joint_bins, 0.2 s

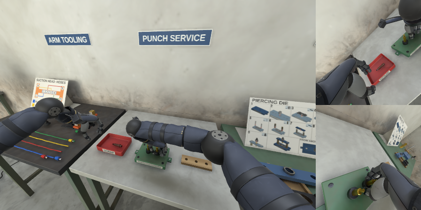R joints 87 -9 -98 61 -115 108 -47, 574 36 48, -1 0 -100, 40 -92 -1, 20, tips 14 29 124, 21 65 125, 3 63 126, -13 59 122, -28 62 109. L joints 68 69 -53 102 80 -71 8, 555 342 164, 0 0 -100, -93 38 0, 40, tips 15 -19 124, 24 -74 125, 6 -75 126, -10 -40 66, -21 -39 60. Torso joints 658. Base. Camera 141 6 549, 89 5 -46, 6 -100 0

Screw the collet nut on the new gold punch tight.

126 120 130 109 133 136 139 13 128 128 128 128 128 128 128 128 128 128 128 128 128 128 128 128 128 128 128 128 128 128 105 128 128 128 128 128 128 128 128 128 128 128 128 128 128 128 128 128 128 128
